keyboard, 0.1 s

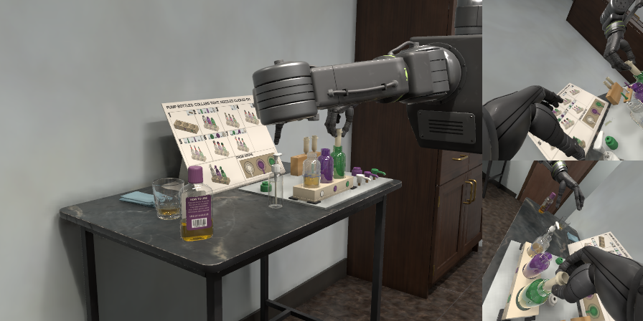R 286 220 1460, -9 100 0, -94 -8 -32, 14, tips 12 26 104, 19 53 105, 5 51 105, -8 34 54, -18 33 48. L 84 176 1283, -7 77 64, 9 64 -76, 80, tips 13 7 104, 18 -86 105, 3 -85 106, -11 -86 103, -24 -86 87. Base. Camera 397, 0 20 98, 100 1 0

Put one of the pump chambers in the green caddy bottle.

R> f8 x2 L> x1
